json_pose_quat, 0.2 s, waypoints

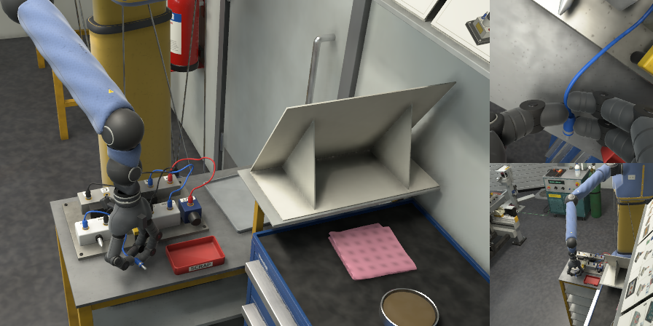R 920 -572 31, 7 1 -100, -27 96 -1, 1, tips 0 -14 158, 15 4 159, -15 13 161. Base. Camera 1937 -1088 1116, -63 52 -57, 60 80 6
{"arm": {"position": [0.920, -0.572, 0.031], "rotation": [0.036, -0.135, 0.990, 0.001], "gripper": 0.001, "thumb": [0.000, -0.014, 0.158], "index": [0.015, 0.004, 0.159], "middle": [-0.015, 0.013, 0.161]}, "base": [0.000, 0.000, 0.000]}

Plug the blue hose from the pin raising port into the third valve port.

{"arm": {"position": [0.920, -0.571, 0.036], "rotation": [0.034, -0.135, 0.990, 0.003], "gripper": 0.000, "thumb": [0.000, -0.009, 0.156], "index": [0.015, 0.002, 0.157], "middle": [-0.015, 0.007, 0.158]}}
